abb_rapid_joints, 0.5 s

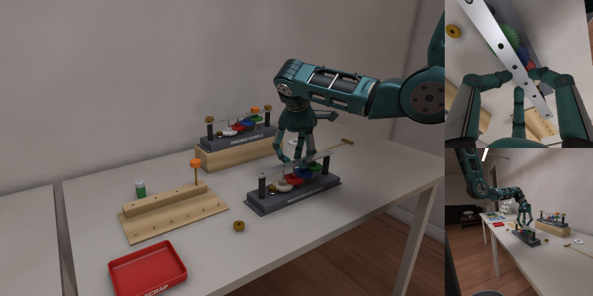R joints -22 3 95 -39 -89 -104, 411 60 904, 0 0 -100, -55 83 0, 28, tips 0 -21 151, 22 13 153, -18 10 150. Torso joints 840. Base. Camera -151 546 1257, 83 -39 -40, -44 -90 -3
MoveAbsJ [-22.3,2.8,94.6,-39.2,-88.5,-103.5], vmax, fine, tool0;
g_MoveTo 28.3;
Set_thumb [0.0,-21.1,150.5];
Set_index [22.4,12.9,152.7];
Set_middle [-17.7,10.2,150.0];
Set_torso [840.2];
Set_base [0.0,0.0,0.0];

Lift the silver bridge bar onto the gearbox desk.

MoveAbsJ [-22.3,2.7,96.8,-39.1,-89.9,-105.2], vmax, fine, tool0;
g_MoveTo 13.7;
Set_thumb [0.0,-19.0,150.5];
Set_index [12.4,6.9,148.7];
Set_middle [-14.7,8.2,149.0];
